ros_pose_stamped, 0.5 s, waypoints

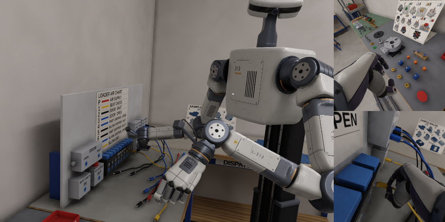R 295 -698 48, 16 -37 -91, -67 -72 17, 0, tips 16 37 107, 19 50 109, 7 46 62, -10 43 56, -22 42 51. L 523 198 229, 20 -29 -93, -82 -57 0, 18, tips 17 -24 106, 17 -70 107, 6 -44 74, -10 -40 66, -22 -39 60. Base. Camera 805 787 574, -41 -90 -16, -91 41 7
right_pose: {position: {x: 0.2954, y: -0.6977, z: 0.0483}, orientation: {x: 0.916, y: -0.344, z: 0.146, w: 0.149}}
right_gripper: {position: 0.0000}
right_thumb: {thumb_x: 0.0156, thumb_y: 0.0365, thumb_z: 0.1072}
right_index: {index_x: 0.0191, index_y: 0.0504, index_z: 0.1090}
right_middle: {middle_x: 0.0067, middle_y: 0.0455, middle_z: 0.0620}
right_ring: {ring_x: -0.0102, ring_y: 0.0435, ring_z: 0.0557}
right_little: {little_x: -0.0219, little_y: 0.0417, little_z: 0.0506}
left_pose: {position: {x: 0.5230, y: 0.1982, z: 0.2285}, orientation: {x: 0.872, y: -0.455, z: 0.161, w: 0.084}}
left_gripper: {position: 0.0184}
left_thumb: {thumb_x: 0.0172, thumb_y: -0.0235, thumb_z: 0.1064}
left_index: {index_x: 0.0172, index_y: -0.0701, index_z: 0.1071}
left_middle: {middle_x: 0.0064, middle_y: -0.0438, middle_z: 0.0739}
left_ring: {ring_x: -0.0102, ring_y: -0.0403, ring_z: 0.0658}
left_little: {little_x: -0.0218, little_y: -0.0387, little_z: 0.0599}
base: {forward: 0.0000, left: 0.0000, turn_left: 0.000}

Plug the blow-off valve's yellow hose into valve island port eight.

right_pose: {position: {x: 0.3107, y: -0.7095, z: 0.0486}, orientation: {x: 0.916, y: -0.344, z: 0.146, w: 0.149}}
right_gripper: {position: 0.0005}
right_thumb: {thumb_x: 0.0217, thumb_y: 0.0630, thumb_z: 0.0872}
right_index: {index_x: 0.0261, index_y: 0.0262, index_z: 0.0860}
right_middle: {middle_x: 0.0067, middle_y: 0.0455, middle_z: 0.0615}
right_ring: {ring_x: -0.0104, ring_y: 0.0438, ring_z: 0.0549}
right_little: {little_x: -0.0217, little_y: 0.0424, little_z: 0.0502}
left_pose: {position: {x: 0.5239, y: 0.1973, z: 0.2283}, orientation: {x: 0.872, y: -0.455, z: 0.161, w: 0.084}}
left_gripper: {position: 0.0186}
left_thumb: {thumb_x: 0.0172, thumb_y: -0.0226, thumb_z: 0.1064}
left_index: {index_x: 0.0172, index_y: -0.0700, index_z: 0.1072}
left_middle: {middle_x: 0.0062, middle_y: -0.0439, middle_z: 0.0735}
left_ring: {ring_x: -0.0102, ring_y: -0.0405, ring_z: 0.0654}
left_little: {little_x: -0.0215, little_y: -0.0387, little_z: 0.0598}
base: {forward: 0.0000, left: 0.0000, turn_left: -0.001}
